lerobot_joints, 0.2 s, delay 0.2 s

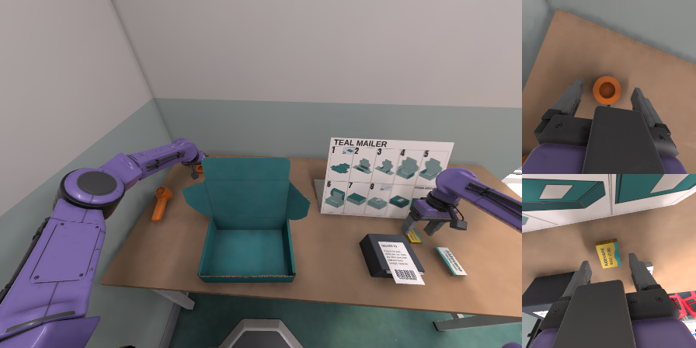R joints 125 78 38 84 -48 -102 35, 434 -544 42, -18 1 -98, -4 -100 -1, 70. L joints 100 23 43 49 -60 -41 43, 770 308 46, 55 6 -83, 12 -99 0, 88. Torso joints 694. Base. Head 1 45. Camera 133 1 613, 71 1 -70, 1 -100 0
{"right_j1.pos": 125.4, "right_j2.pos": 78.0, "right_j3.pos": 38.1, "right_j4.pos": 83.8, "right_j5.pos": -48.4, "right_j6.pos": -101.6, "right_j7.pos": 35.1, "right_grip.pos": 75, "left_j1.pos": 100.3, "left_j2.pos": 23.3, "left_j3.pos": 42.5, "left_j4.pos": 48.7, "left_j5.pos": -59.5, "left_j6.pos": -41.4, "left_j7.pos": 42.8, "left_grip.pos": 94, "t1.pos": 694.2, "forward.pos": 0.0, "left.pos": 0.0, "turn_left.pos": 0.0, "pan.pos": 0.7, "tilt.pos": 44.7}

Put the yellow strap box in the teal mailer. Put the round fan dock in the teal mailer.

{"right_j1.pos": 122.2, "right_j2.pos": 77.3, "right_j3.pos": 37.0, "right_j4.pos": 83.4, "right_j5.pos": -50.4, "right_j6.pos": -95.6, "right_j7.pos": 32.3, "right_grip.pos": 75, "left_j1.pos": 95.0, "left_j2.pos": 21.0, "left_j3.pos": 43.8, "left_j4.pos": 42.0, "left_j5.pos": -57.9, "left_j6.pos": -39.9, "left_j7.pos": 39.0, "left_grip.pos": 94, "t1.pos": 694.2, "forward.pos": 0.0, "left.pos": 0.0, "turn_left.pos": 0.0, "pan.pos": 0.7, "tilt.pos": 44.7}
